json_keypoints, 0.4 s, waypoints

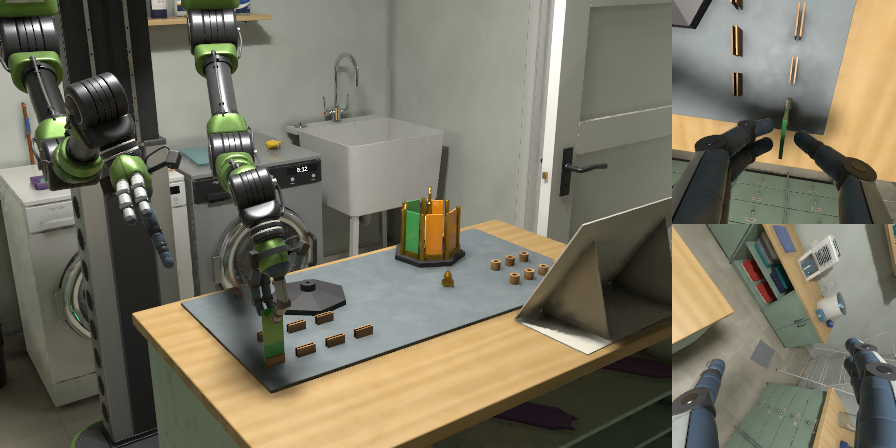R 845 -225 1213, 80 -4 -59, 53 -42 74, 126, tips 0 -75 146, 12 74 147, -12 74 147. L 722 25 975, -9 0 -100, 100 1 -9, 22, tips 0 20 145, 12 -19 146, -12 -19 147. Base. Camera 1840 -537 1573, -80 51 -32, 54 84 -2
{"right": {"points": [748.6, -220.5, 1284.5, 806.6, -194.8, 1159.2, 883.6, -255.5, 1267.5], "thumb": [0.0, -74.9, 145.6], "index": [11.5, 73.7, 146.7], "middle": [-11.5, 73.7, 146.7]}, "left": {"points": [733.2, 25.1, 1094.4, 742.6, 25.6, 973.0, 701.2, 25.2, 976.9], "thumb": [0.0, 19.7, 144.9], "index": [11.5, -19.1, 146.4], "middle": [-11.5, -18.9, 146.7]}, "base": [0.0, 0.0, 0.000]}

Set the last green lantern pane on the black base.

{"right": {"points": [748.5, -220.4, 1284.6, 806.5, -195.0, 1159.2, 883.5, -255.5, 1267.6], "index": [11.5, 73.6, 146.8], "middle": [-11.5, 73.6, 146.8]}, "left": {"points": [734.0, 26.3, 1094.6, 740.0, 26.7, 973.5, 705.4, 26.4, 976.7], "thumb": [0.0, 16.2, 145.9], "index": [11.5, -15.1, 146.4], "middle": [-11.5, -14.4, 146.7]}, "base": [0.0, -0.1, 0.000]}
